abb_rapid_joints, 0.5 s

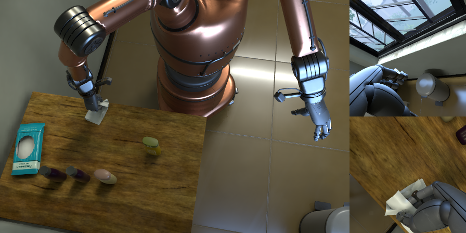R joints 67 48 -29 114 -80 -25 46, 42 -516 35, -33 36 -87, 63 -61 -49, 0, tips 13 36 103, 18 48 105, 4 47 104, -11 43 102. L joints -48 62 -39 79 -4 21 32, 607 -63 292, 0 0 -100, -100 0 0, 81, tips 13 10 103, 18 -89 104, 3 -89 105, -11 -90 102. Torso joints 194. Camera 628 -536 1131, -30 19 -93, 58 81 -2
T_ROB_R: MoveAbsJ [67.2,47.5,-28.8,113.7,-79.7,-24.8,45.9], vmax, fine, tool0;
T_ROB_R: g_MoveTo 0.0;
T_ROB_R: Set_thumb [13.4,36.3,102.9];
T_ROB_R: Set_index [17.5,47.6,105.0];
T_ROB_R: Set_middle [3.8,46.9,104.1];
T_ROB_R: Set_ring [-10.6,42.8,102.1];
T_ROB_L: MoveAbsJ [-48.3,62.4,-38.6,79.3,-3.6,20.8,31.6], vmax, fine, tool0;
T_ROB_L: g_MoveTo 80.6;
T_ROB_L: Set_thumb [12.6,10.3,103.3];
T_ROB_L: Set_index [17.8,-89.0,104.3];
T_ROB_L: Set_middle [3.4,-89.5,105.3];
T_ROB_L: Set_ring [-10.6,-90.1,102.1];
Set_torso [194.1];

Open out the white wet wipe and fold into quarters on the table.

T_ROB_R: MoveAbsJ [63.7,48.7,-31.0,110.0,-97.8,-21.9,66.5], vmax, fine, tool0;
T_ROB_R: Set_thumb [14.6,50.5,96.7];
T_ROB_R: Set_index [16.8,37.8,100.6];
T_ROB_R: Set_middle [4.1,43.0,102.2];
T_ROB_R: Set_ring [-10.6,43.3,102.1];
